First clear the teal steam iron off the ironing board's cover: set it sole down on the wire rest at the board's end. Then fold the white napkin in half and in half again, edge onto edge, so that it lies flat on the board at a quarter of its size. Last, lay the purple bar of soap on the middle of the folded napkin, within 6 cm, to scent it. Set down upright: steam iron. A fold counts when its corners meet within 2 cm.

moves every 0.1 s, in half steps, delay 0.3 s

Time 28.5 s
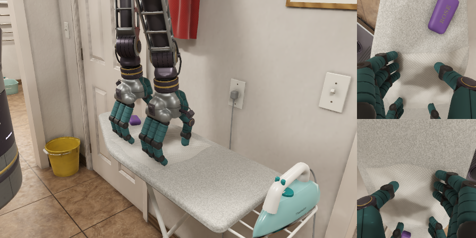C523 R497630487509599508427512433109t500430732i537568735m500567735r463567735e464462407 L463630525509599508573488567109t500570732i537433735m500433735r463433735e442433530

R502500446m500501500r500503500 L497500446i500498500r500498500
R502500443 L497500442e521514485
R499502442i500502500m500502499r500503500 L498500441m500499500r500497500
R501502444r500503500 L499500442i500498500r500496500
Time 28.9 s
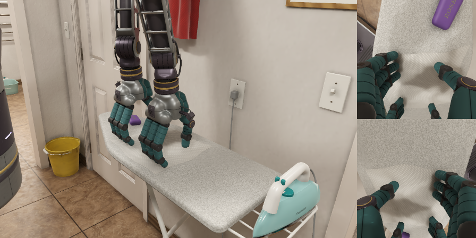C523 R497630483509599508426512433108t500430732i537567734m500567735r463566735e465460405 L463630521509599508573488567109t500570732i537434734m500433735r463434734e443433529

R501502444 L498500443
R502502443 L498500443
R501502444i500503501m500500501 L498500443m500498500r500496501
R500502450i500504501 L500500450
